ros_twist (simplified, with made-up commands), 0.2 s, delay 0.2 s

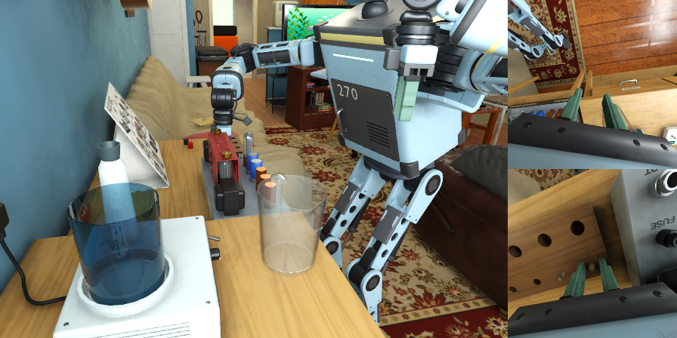R 447 -276 33, 0 0 -100, 34 94 0, 26. L 331 361 333, 0 0 -100, 57 82 0, 38. Base. Camera 869 819 496, -41 -82 -40, -90 44 1

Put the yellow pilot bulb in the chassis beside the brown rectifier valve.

right_twist: {linear: {x: 0.000, y: 0.000, z: 0.000}, angular: {x: 0.00, y: 0.00, z: 0.00}}
right_gripper: {position: 0.026}
left_twist: {linear: {x: 0.000, y: 0.000, z: 0.000}, angular: {x: 0.00, y: 0.00, z: 0.00}}
left_gripper: {position: 0.038}
cmd_vel: {linear: {x: 0.000, y: 0.000}, angular: {z: 0.00}}
